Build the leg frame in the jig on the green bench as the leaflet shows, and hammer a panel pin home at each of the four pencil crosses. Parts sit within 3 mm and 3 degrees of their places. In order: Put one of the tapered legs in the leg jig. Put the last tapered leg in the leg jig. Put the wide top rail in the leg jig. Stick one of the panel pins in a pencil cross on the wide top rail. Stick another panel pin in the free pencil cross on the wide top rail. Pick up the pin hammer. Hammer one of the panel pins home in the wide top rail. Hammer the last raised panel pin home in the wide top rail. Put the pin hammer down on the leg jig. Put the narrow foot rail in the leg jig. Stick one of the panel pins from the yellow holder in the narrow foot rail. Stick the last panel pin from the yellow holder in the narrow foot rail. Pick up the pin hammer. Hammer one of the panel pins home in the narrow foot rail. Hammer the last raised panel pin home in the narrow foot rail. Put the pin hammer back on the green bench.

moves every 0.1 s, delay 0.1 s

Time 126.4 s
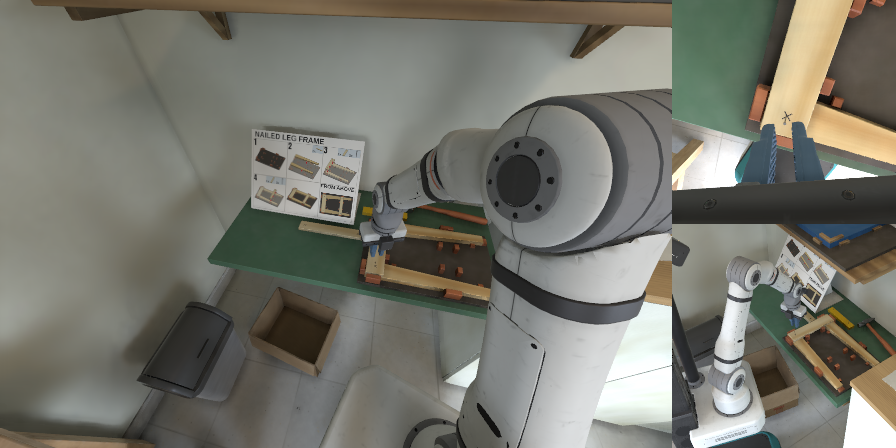C547 R532649354499600507599500516014e544525282 E529547

hold
R500511499
R501521498
R501523498
R501516499
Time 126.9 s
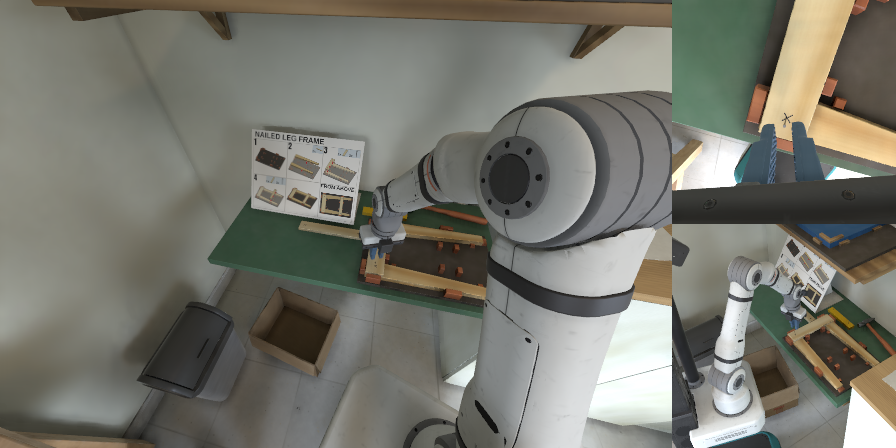C547 R532653354499600507599500516014e544527285 E529547

R500510499
R500507500
hold
R500502500
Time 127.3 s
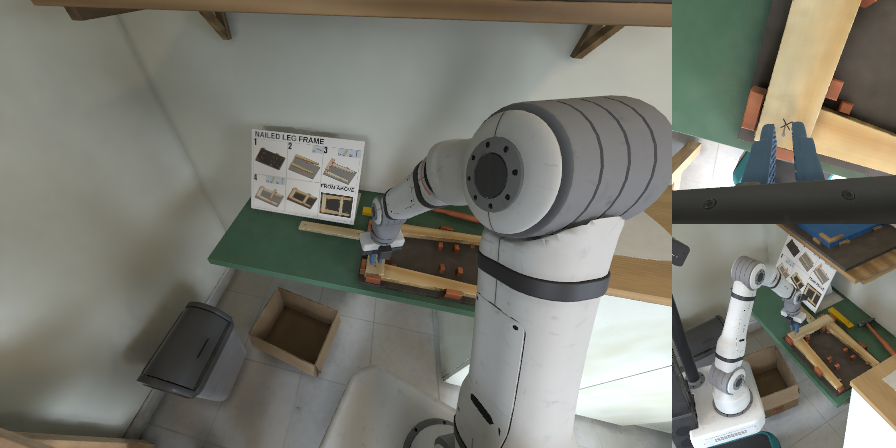C547 R532659353499600507599500516014e543529288 E529547

hold
hold
hold
R499500500
R499500500500500500486
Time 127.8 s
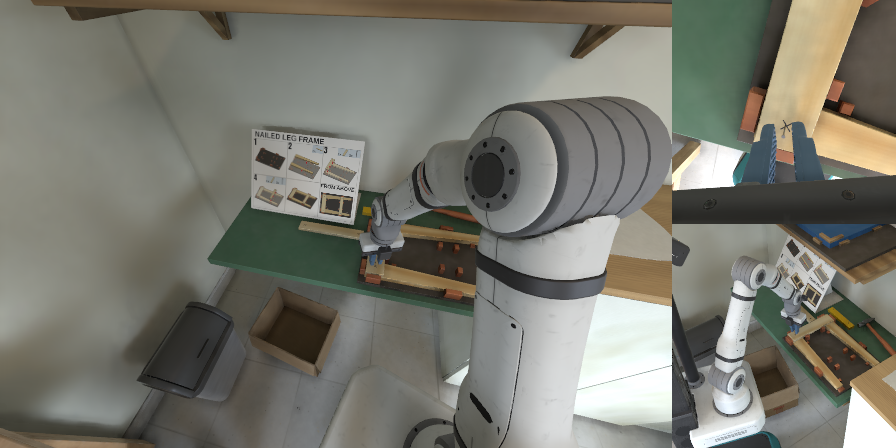C547 R532659353499600507599500516014e543529288 E529547

hold
hold
hold
hold
